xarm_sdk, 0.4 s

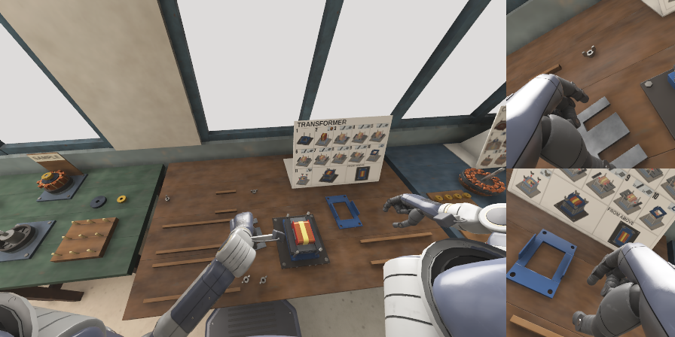R 306 -500 917, 1 19 -98, 100 -1 1, 24, tips 15 20 124, 15 74 125, 6 44 74, -10 41 66, -21 39 59. L 331 -30 850, 3 -19 -98, -100 -6 -2, 61, tips 15 4 124, 15 -99 125, 6 -44 75, -10 -40 66, -21 -39 59. Base. Camera 108 -10 1455, 65 -7 -76, -10 -99 0
right.set_servo_cartesian([306.3, -499.9, 916.8, 179.6, -11.0, 89.5])
right.set_gripper_position(209)
right.move_thumb(15.1, 20.0, 124.2)
right.move_index(15.4, 73.7, 124.9)
right.move_middle(6.1, 43.6, 74.2)
right.move_ring(-9.7, 40.6, 65.6)
right.move_little(-21.0, 38.7, 59.2)
left.set_servo_cartesian([331.5, -30.2, 850.1, -179.0, -11.3, -86.7])
left.set_gripper_position(537)
left.move_thumb(15.1, 4.1, 124.3)
left.move_index(14.8, -99.2, 125.1)
left.move_middle(5.8, -43.9, 74.7)
left.move_ring(-10.3, -40.1, 65.8)
left.move_little(-21.1, -38.9, 59.5)
base.move(0.0, 0.0, 0.0)

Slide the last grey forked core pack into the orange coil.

right.set_servo_cartesian([306.4, -500.0, 916.7, 179.6, -11.0, 89.5])
right.move_thumb(15.7, 20.0, 124.2)
right.move_index(15.3, 73.7, 124.8)
right.move_middle(6.0, 43.6, 74.3)
right.move_ring(-9.7, 40.6, 65.7)
right.move_little(-20.8, 38.6, 59.2)
left.set_servo_cartesian([331.6, -27.3, 827.4, -180.5, -12.7, -79.3])
left.set_gripper_position(293)
left.move_thumb(16.2, -15.0, 107.1)
left.move_index(16.1, -77.3, 107.3)
left.move_middle(5.8, -43.8, 74.7)
left.move_ring(-10.3, -40.1, 65.9)
left.move_little(-20.9, -38.9, 59.5)
